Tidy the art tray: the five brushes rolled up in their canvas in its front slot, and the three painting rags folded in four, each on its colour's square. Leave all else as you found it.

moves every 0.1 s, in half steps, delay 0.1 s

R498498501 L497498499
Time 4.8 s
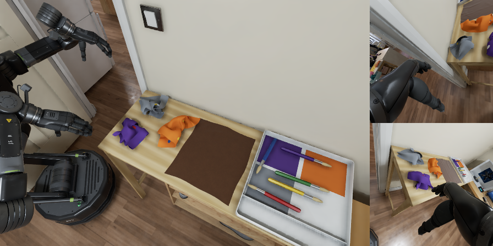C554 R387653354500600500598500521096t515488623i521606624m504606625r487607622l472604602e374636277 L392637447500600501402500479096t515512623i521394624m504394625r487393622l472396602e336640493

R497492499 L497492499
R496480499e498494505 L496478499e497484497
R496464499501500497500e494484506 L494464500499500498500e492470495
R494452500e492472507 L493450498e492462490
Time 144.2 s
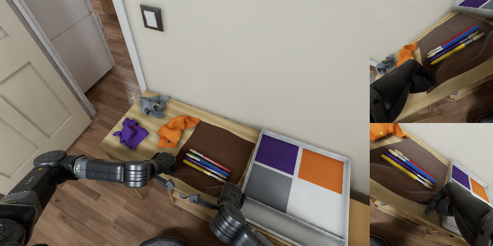C554 R526687299491599506547499588000t510561617i521527614m506550568r490543556l478542551e574643217 L478687325509600497454502411000t510452623i517448626m506454564r490457556l478459551e384650316

hold
Rm500498499
Lt512467480i506528480
Rt509519488 Lt512469482i506524483
hold
Lt507512504i498488505m501502500r500500501
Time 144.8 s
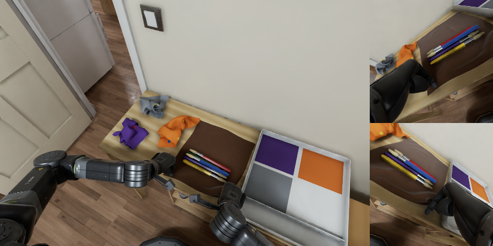C554 R526687299491599506547499588000t510562616i521527614m506551568r490543556l478542551e574643217 L478688325509600497454502411000t508445621i519461621m506453564r490457556l478459551e384650316

Lm501503504r500502504l501501503
Lt512470481i507528480m500503506r500502506l501502505
Rt508518489 Lt512465481i507530478m500501502r500501502l501501502
Lm500500499r500499498l500499499
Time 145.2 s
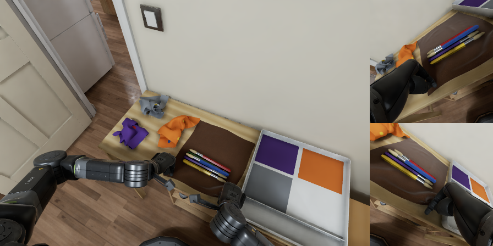C554 R526687299491599506547499588000t510562616i521527614m506551568r490543556l478542551e574643217 L478688325509600497454502411000t508447620i519462620m506455566r490459560l479460555e384650316

Lt512470483i505522483r500499497l500499498
Lt512470482i504519485m500501499r500499497l500499498
Lt508510504i497482508m500502500r500500499
Lt508511504m500504503r500501503l500501502
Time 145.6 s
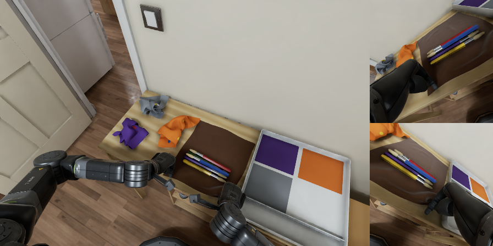C554 R526687299491599506547499588000t510562616i521527614m506551568r490543556l478542551e574643217 L478688325509600497454502411000t507445620i520466618m506452565r490458557l478459552e384650316

Lm500504505r500502506l501502505
Lt512465480i506528479m500502503r500501503l501501503
Lt512465481m500500499r500499498l500499499
Ri502490491 Li506526481m500500497r500500497l500499498
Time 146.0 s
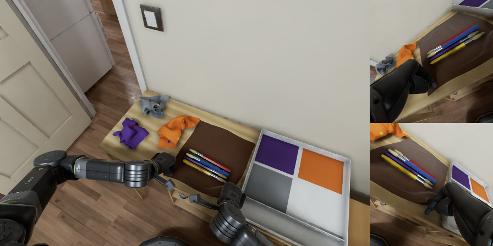C554 R526687299491599506547499588000t510562616i521526613m506551568r490543556l478542551e574643217 L478688325509600497454502411000t508447621i519464619m506455568r490459561l479460556e384650316

Li505520485m500500498r500500497l500499498
Ri502490492 Lr500499497l500499498
Ri502492494 Lt508510504i497483507r499499499
Ri502491493m500498500 Lt508512504m501504502r500500503l501501502
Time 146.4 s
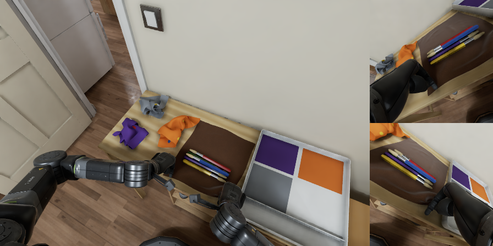C554 R526687299491599506547499588000t510562616i521526613m506551568r490543556l478542551e574643217 L478688325509600497454502411000t507445620i520466618m506452566r490458557l478459553e384650316

Ri503489491 Lt511482490i503512493m501504504r500501505l501502504
Lt512466481i506527481m500502500r500500502l501501502
Lm500500498r500499498l500499498
Ll500499498
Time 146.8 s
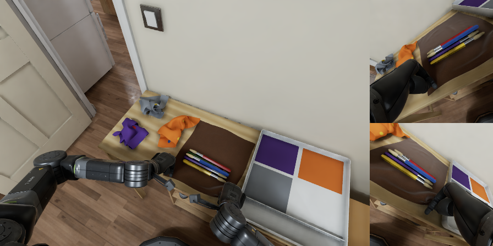C554 R526687299491599506547499588000t510562616i521527614m506551569r490543556l478542551e574643217 L478688325509600497454502411000t508446620i520465619m506455568r490458561l479460555e384650316

Li504519485m500500498r500499497l500499498
Lt508511504i497482507m500502499r500500499
Li497482508m500504502r500501503l500501502
Lt511479487i503515490m500504503r500502504l500501503
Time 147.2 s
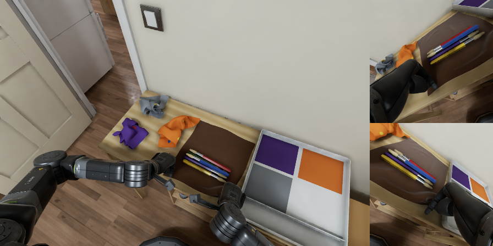C554 R526687299491599506547499588000t510562616i521527614m506551569r490543556l478542551e574643217 L478688325509600497454502411000t507448621i519462620m506453567r490458558l479459553e384650316

Lt512467481i506527481m500502499r500500501l500500501
Lt512467482m500500497r500499498l500499498
Lt511470484i505521484m500500497r500500497l501499498
Lm500500498r500499497l501499498
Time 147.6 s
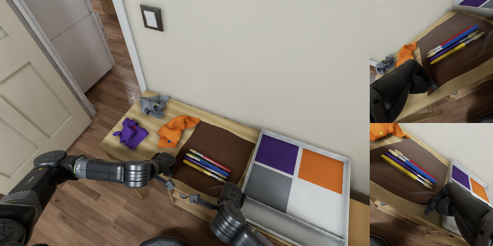C554 R526687299491599506547499588000t510562616i521527614m506551569r490543556l478542551e574643217 L478688325509600497454502411000t507445620i520467618m506454567r490458559l478459554e384650316

Lt508511505i497482508m501502499r499500499l501500500
Lt508511504m501504502r500501503l500501503
Rt508511493i501494495m500498500 Lt508512504i497482507m500504502r500500503l501501502
Rt504492502i497517507m500497502r500498504l501498502 Lt507520504i497477506m500502503r500500503l501501504
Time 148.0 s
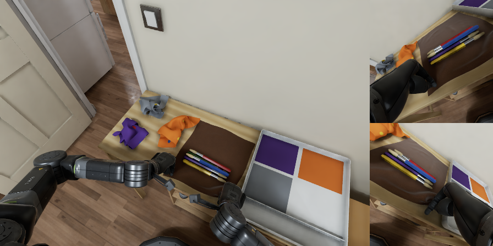C554 R526687299491599506547499588000t510562616i521526613m506551569r490543556l478542551e574643217 L478688325509600497454502411000t507450622i518458622m507455569r490459560l479460554e384650316

Rt503463508i494545513m500494505r500497508l500499504 Lt506526503i497470504m500501504r500500504l500501504
Rt501459508i494549512m500496503r500498506l501498505 Lt505530502i497469502m500500505r500500503l500501504
Rm501497502l500499504 Lt505531500i498472498r500500502l500500502
Rt504475503i498524502r500500502l500500502 Lt504526498i499477497r500500502l500500501
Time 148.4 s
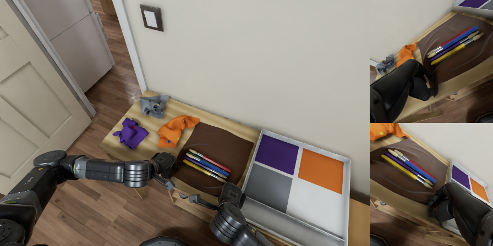C554 R526687299491599506547499588010t511531623i516566625m506546572r490540563l479540555e574643217 L478687325509600497453502411014t513473624i516432626m506457573r490459564l479461559e384650316

Rt504485501i499510500r500500502l500500502 Lt504521498
R499500498t504487500m500498502r500500502 L499502498t502514498i500498500r500501501
Rt504491500r500500502l500500502 Lt500502500i500504501r500501501
Lt498492502i500505502
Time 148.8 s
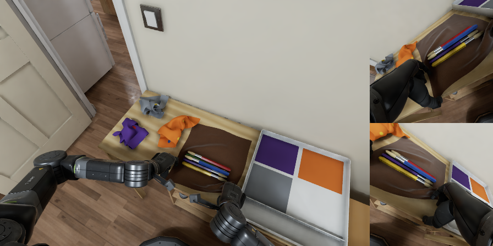C554 R526687299491599506547499588035t515512624i515580625m507544574r490540565l478539558e574643217 L478688325509600497454502411047t517498622i515415624m506456574r490459565l479461559e384650316

Rt500502500l501500501 Lt498490502i500505501
Lt498492501
Lt500497500i501506500
Rt499502500l500500501 Lt501482498i502521497m500500498r500500498l500500498
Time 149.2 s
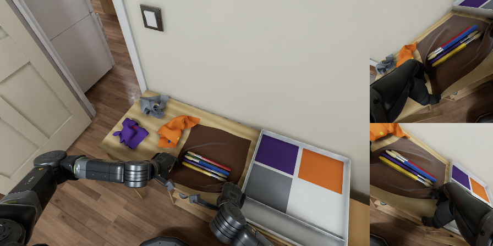C554 R526687299491599506547499588035t516512624i515581625m506544575r490540566l479539559e574643217 L478688325509600497454502411036t515489624i515419625m506456574r490460566l479461559e384650316

Lt502467493i504534491m500500497r500500497
Ri500499500 Lm500500497l501500497
R500496500 L500496506t502475495i501511497m500500497r500500497
R503492501499500498500 L502490510t501482497i499495504m500500497r500500497l501499498
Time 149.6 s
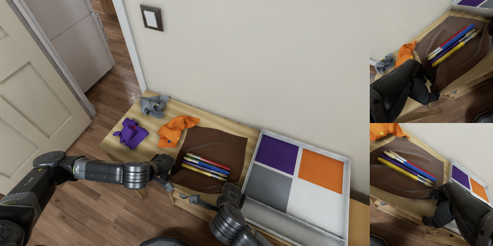C554 R526687299491599506547499588034t515513624i515580625m506544575r490540566l479539560e574643217 L478688323509600496453501412013t515482624i519451618m506456571r490460563l479461557e384651316

R503484501499500496500 L502482512503498501500t501486498i498490505m500500497l501499498
R502480499496500495500 L502474512506498504500t500488499i498492504m500500497r500500497l500500498
R501478497496500495500 L500476500504500505500t500499501m500500497l500500498
R499478498498500494500 L499478496502502506500t499508502i498488503m500500503r500500502l499501502
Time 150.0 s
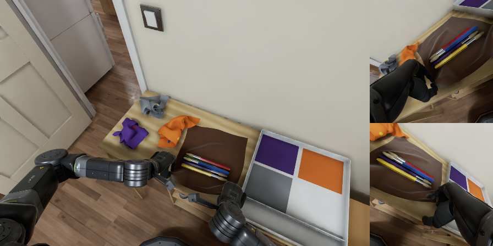C554 R527684299494600504547499588034t515513624i515580625m506544575r490540566l479539560e574642219 L478684325507600498454502411004t516468623i516442623m506456568r490460560l479460554e385650317

R497480497498500494500 L497482497t499513502i499484502l500501503
R497484499 L496484499501500504500t499516501i499481501r500500503
R500490500 L496490499i500487500m500500502r500500502l500500502
Lm500500504r500500502l500500502
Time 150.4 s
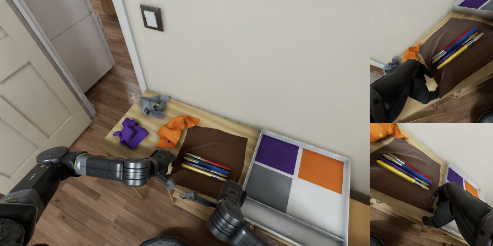C554 R526681298497600503547499588034t515513624i515580625m506544575r490540566l479539560e574641221 L477681325503600499454501411027t515482625i515424625m506456571r491460562l479461557e387648318

L499498498m500500503
Lr500500502l501500502
hold
Lt500501500i500499500m500500501l500500501
Lt500506501i501492501m499499512
Lt500515501i505483501m498486535
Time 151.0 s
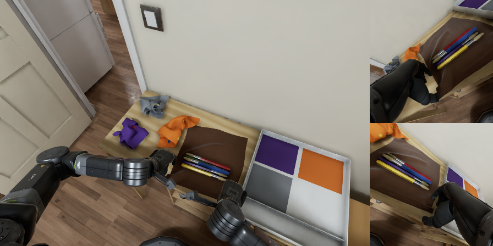C554 R527680298497600503547499588034t515513624i515580625m506544575r490540566l479539560e574641221 L477681325503600499454501411034t515487624i515420625m506456574r491460565l479461559e387648318

Lt500521499i506481500m499463547
Lt500519498i506484498m501443537r499500501
Li504491498m502451517
Lm501472502
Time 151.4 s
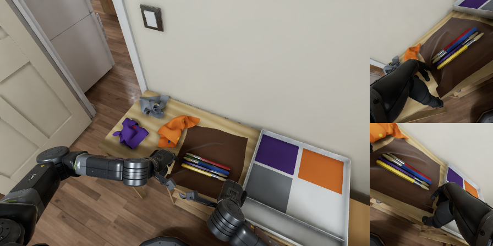C554 R527681298497600503547499588034t515513624i515580625m506544575r490540566l479539560e574641221 L477681325503600499454501411081t515507624i521399626m505423623r490460566l479461560e387648318

Lm500489499
hold
Ri500502500
Rt500494501i502508501m499501511
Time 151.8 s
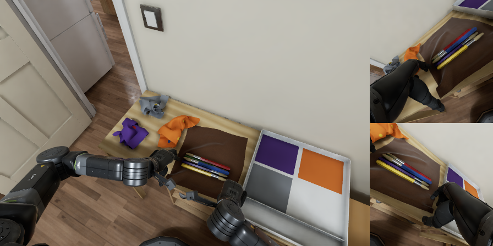C554 R527681298497600503547499588034t515513624i515580625m506544575r490540566l479539560e574641221 L477681325503600499454501411096t515512623i523394624m506394625r490460566l478461560e387648318

Rt500485501i505517501m498514535
Rt500479499i506518500m499537547
Rt500481497i506516498m501557537
Ri505510498m502544517
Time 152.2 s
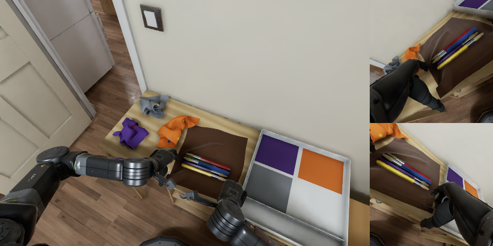C554 R527681298497600503547499588061t515499625i519596626m505556609r490540566l479539560e574641221 L477681325503600499454501411096t515512623i523394624m506394625r490460566l478461560e387648318

Rm501527502
Rt500498500m500512499
hold
hold
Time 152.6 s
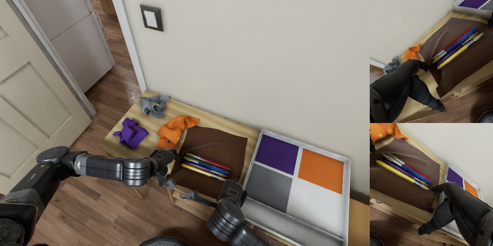C554 R527681298497600503547499588096t515488623i524606624m506603625r490540566l479539560e574641221 L477681325503600499454501411096t515512623i523394624m506394625r490460566l478461560e387648318

hold
R500498500499498498500t500511501i500495501m500494500 L501498497502498499500t500490501i500505501m500506500
R503498501499496498500t500516501i500489501m500488500 L504500494503496501500t500485501i500511501m500511500
R504500501499494498500t500515501i500488501m500487500 L505500492501494502500t500485501i501512501m500512500
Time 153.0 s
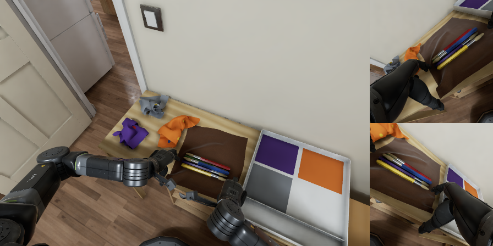C554 R527680298498600503546499589094t515493624i524602625m506603625r490540566l479539560e574641221 L477681324503600500454501411094t515507624i523398625m506397625r490460566l478461560e387649318

R509500501499494498500t500512500i500489500m500488500 L507500491501492502500t500488500i501511500m500512500
R507500502499494498500t500513500i500489500m500488500 L507500489501492502500t500487500i500511500m500512500
R507500502499492496500t500513500i500489500m500488500 L507500489501494504500t500486500i500511500m500512500
R507502502497492497500t500512500i500489500m500488500 L507500489503494503500t500487500i500511500m500512500
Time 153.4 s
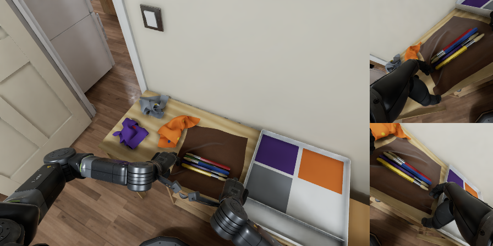C554 R528681299499600502542499591061t515511624i524587626m506586625r490540566l479539560e575640220 L479681322502600500459501409061t515489624i524413626m506413625r490460566l478461560e391650318

R506502500499494498500t500510500i500489500m500488500 L507502489503494501500t500490500i500511500m500512500
R504508501499496498500t500508500i500488500m500488500 L504510492501494502500t500492500i500512500m500512500
R501516497499496498500t500499500i500498500m500499500 L501516496t501500500i500502500m500502500
R499518498t501507499i499495499m500497499r500500498l500500498 L501516497t501492498i500505499m500504499r500499498l501499498
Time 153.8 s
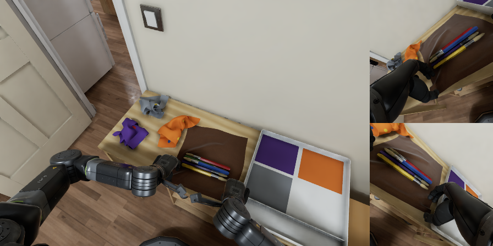C554 R530683299501600501538499593034t515523624i524573626m506572625r490540566l479539560e576639219 L480683321500600502463501407034t515477625i524427626m506427626r490460566l478461560e395652317

R499516498t500502500i500496500m500497500r501500500l500499500 L499514498t500498500i500503500m500503500r501500500l501500500
R499510498t500505499i500495499m500496499r500500499l500500499 L500510500t500495499i500506499m500505499r500500499l500500499
R499506498t500499500i500499500m500500501r500500501l501500501 L498506501t500502501i500501500m500501500r500500501l500500501
R500502500t500503500i500498500m500499500 Lt500498500i500502500m500502500
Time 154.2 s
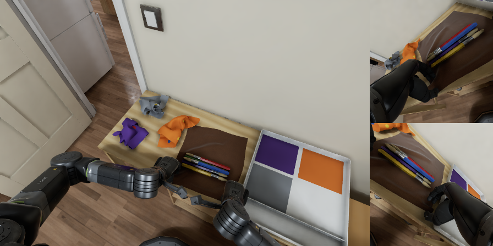C554 R530686299501600501537499593028t515526624i524569625m506569625r490540565l478539559e575641218 L480686321500600502463501407027t515473624i524431625m506431625r490460565l479461559e395654316

Rt501509498i499495499m500496499r500500498l500500499 Lt500502501i500500501m500500501
Rt500501500i500499500m500499500r499500500l500499500
Rt500496501i500502501r500500501l500500501
Ri501503501l500500501 Lt500501500
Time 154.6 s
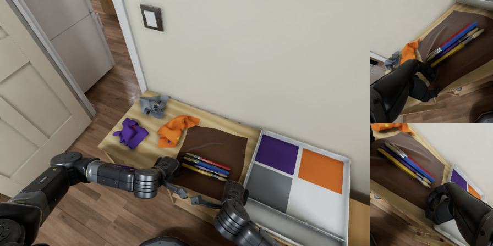C554 R530686299501600501537499593022t516530623i523566625m506568625r490540565l479539559e575641218 L480686321500600502463501407028t515475625i524432626m506431626r490460566l479461560e395654316

R497500499
L500500500
R499502498 L500502500
L499502498
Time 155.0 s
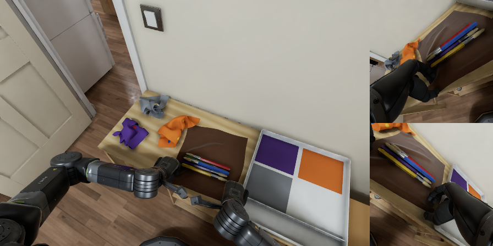C554 R530687299501600501537499593029t515525625i524569626m506569625r490540566l478539560e575641218 L480687321500600502463501407029t515475625i524432626m506431626r490460566l479461560e395654316

R499502498 L499502498
hold
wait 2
R500500500t500507500i500494500m500495500 L498500501t500494500i500507500m500506500
R501498502
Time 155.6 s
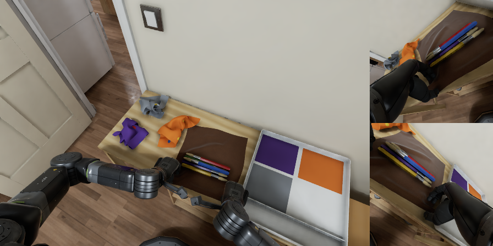C554 R530687299501600501537499593029t515525625i524569626m506569625r490540566l478539560e575641218 L480687321500600502463501407029t515475625i524432626m506431626r490460566l479461560e395654316

R501498504i500494500m500495500 L501502502i500508500m500506500
R502500506t500506500i499494500m500495500 L501502502t500495499i500508499m500506499
R501500504t500505500i500494500m500495500 L501502502t500495500i500508500m500506500
R501500504t500505500i500494500m500495500 Li500507500m500506500
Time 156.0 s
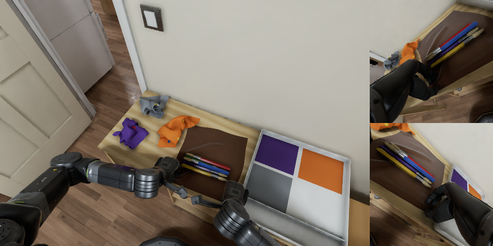C554 R530687300501600501537499593016t515531625i524562626m506563625r490540566l478539560e575641218 L480687321500600502463502407015t515470625i524440626m506438626r490460566l479461560e395654316

Rt500506499i500494499m500495500 L500500500t500496500i500507499m500505500
R501500502t500506499i500494499m500495500 Lt500495500i500508499m500506500
Rt500506500i500494500m500495500 Lt500495500i499507499m500506500
Rm500495500 Lt500494500i499505499m500505500
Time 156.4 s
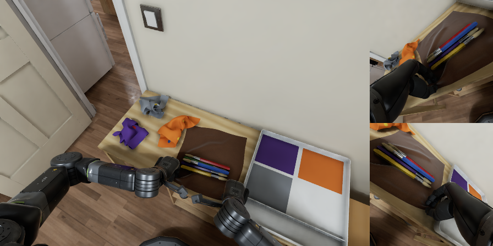C554 R531687300501600501537499593003t515537624i524554625m506557625r490540566l478539560e575641219 L481687322500600502463502407003t515465625i524448626m506445626r490460566l479461560e395654316

Rt500504500i500495499m500495500 L498502501t500493500m500506500
Rt500507500i499495499m500495500 Lt500492499m500505499
R500502500m500495499 L498502501t501492498i499504499m500503499
Rt500506498m500497499 L498500501t502484494i497508497m500506496r500500498l500500498
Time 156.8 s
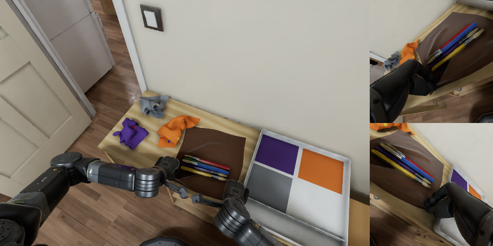C554 R531687300501600501537499593000t515540626i525551626m506552626r490540566l478539560e575641219 L481687322500600502463502407000t515463626i524451625m506450626r490460566l479461560e395654316

Rt501516494i497491496m500491496r500500498l501500498 Lt502477491i496511495m499510494r500500497
Rt502524491i496488495m499488494r500500497l501500497 Lt503475490i496512495m499511494l501500497
Rt502527490i496488495m498487494 Lr500500497
Rm498488494r500500497l501500497 Lr500500497l501499498
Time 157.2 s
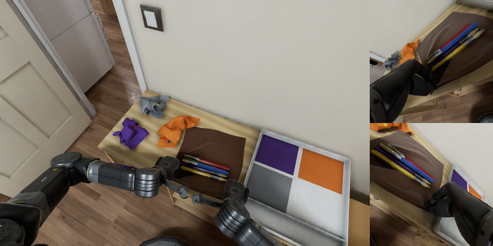C554 R531687301501600501537499593000t515539626i524548625m507550626r490540565l479539558e575641219 L481687322500600502463501407000t515462625i525451625m506450626r490460563l479461557e395654316

Rr500500497 Ll501500498
Ri495491496r500500497l501500498 Lr500500497l500500498
Rt503528489r500500497l500500498 Ll500500498
Rr500500497l500500498 Lr500499497l500500498
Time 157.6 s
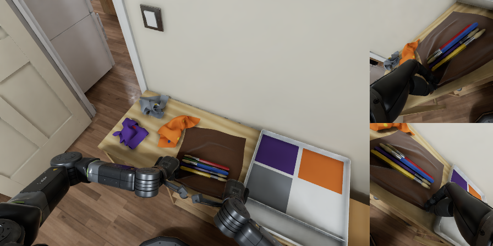C554 R531687301501600501537499593000t514540626i525546624m505549626r490540561l480539555e575641219 L481687322500600502463501407000t516462625i526453625m508450626r490460561l479460555e395654316

Rl500500498 Ll500499498
Rr500501498l500501498 Lr500499498l500499498
R500496500 L500496500r500499498
R501490502r499501498 L503490501l500499499
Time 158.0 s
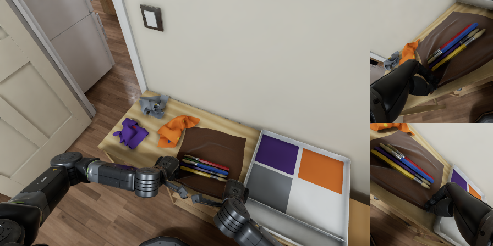C554 R531687301501600501537499593000t514540626i524546624m505549626r491540558l479539553e575641219 L481687322500600502463501407000t516462625i526453625m508450626r490459558l478459552e395654316

R502482506r499501499l500501499 L504484505500498500500i494509496r499499499l500499499
R502476510501498502500 L504480505r499498499
R500472511r500502499l500501499 L502478506
R502474510 L502478506i496511495
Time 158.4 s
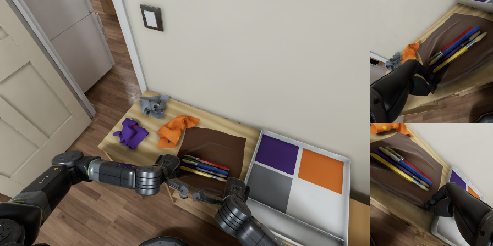C554 R531684302500600501537499593000t514540626i524546624m505549626r490541557l478541551e575640220 L481684323500600501464501407000t515461625i525452625m508450626r490458556l478458551e397653317

R502474510498498501500 L502478506498498501500
R502474510 L502480506
R502476512 L503482509i494510496
R503480514 L504484511
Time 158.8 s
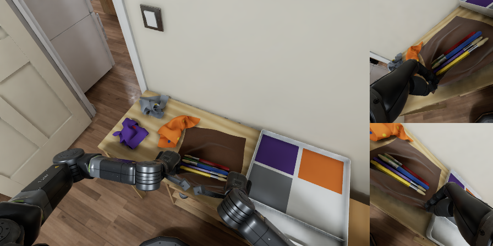C554 R532679304500600500536500593000t514540626i524546624m505549626r490543556l478541551e576638222 L482680324499600501465500406000t516462625i527452625m508450626r490457556l478458551e398652318

R504482516 L505484513
R504484518 L504486516
R505484519 L504488516
R507482519 L505488513
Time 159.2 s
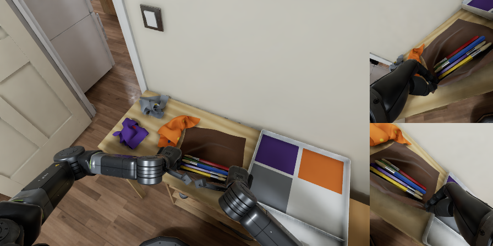C554 R533675308500600500536500593000t514540626i524546624m505549626r490543556l478541551e575636225 L483677327499600501465500406000t515462625i525452625m508451626r490457556l478458551e399650320

R507484519 L505488513
R507486521 L506488517
R506488523 L506490517
R508490523 L506492517
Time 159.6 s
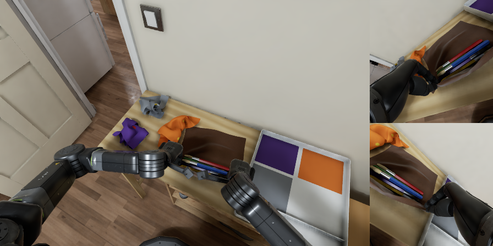C554 R534672312500600500536500593000t514540626i524546624m505549626r490543556l478541551e575635228 L485675331499600501465500406000t515462625i525452625m508451626r490457556l478458551e401649321

R505492519 L504494516
R504494518e498490513 L503494514
R505494513 L502494510
R503494509 L501496508
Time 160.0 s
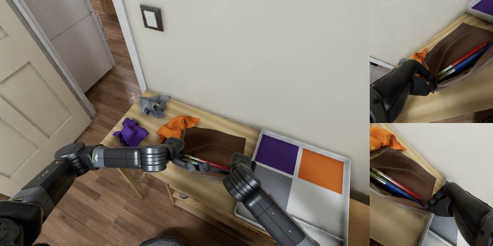C554 R536671317500600500536500593000t514540626i524546624m505549626r490543556l478541551e574634231 L486674334499600501465500406000t515462625i525452625m508451626r490457556l478458551e401647321

R499496504
hold
hold
hold
L499498498
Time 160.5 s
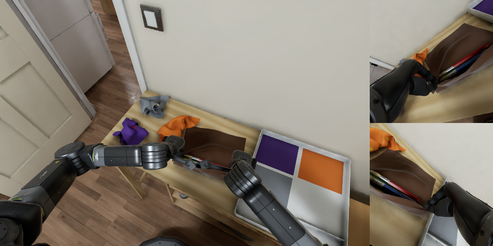C554 R536670319500600500536500593000t514540626i524546624m505549626r490543556l478541551e574633232 L486674336499600501465500406000t515462625i525452625m508451626r490457556l478458551e401647322

hold
hold
L499498498
hold
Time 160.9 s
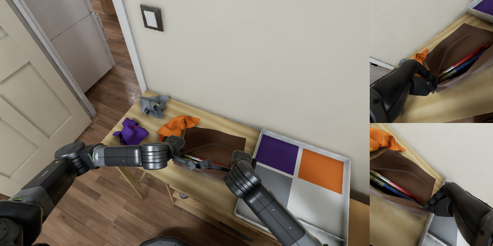C554 R536670319500600500536500593000t514540626i524546624m505549626r490543556l478541551e574633232 L486674336499600501465500406000t515462625i525452625m508451626r490457556l478458551e401647322

hold
hold
hold
hold
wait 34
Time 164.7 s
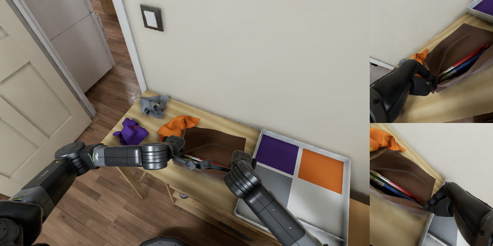C554 R536670319500600500536500593000t514540626i524546624m505549626r490543556l478541551e574633232 L486674336499600501465500406000t515462625i525452625m508451626r490457556l478458551e402647322

hold
hold
hold
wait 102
R502500506 L501500502
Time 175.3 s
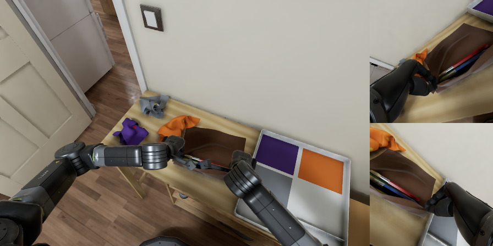C554 R536670319500600500536500593000t514540626i524546624m505549626r490543556l478541551e574633232 L486674336499600501465500406000t515462625i525452625m508451626r490457556l478458551e402647322

R504504511 L502502506
R506506517 L502502512e499494504
R507508519 L504502516e498492505
R505508519 L504502518
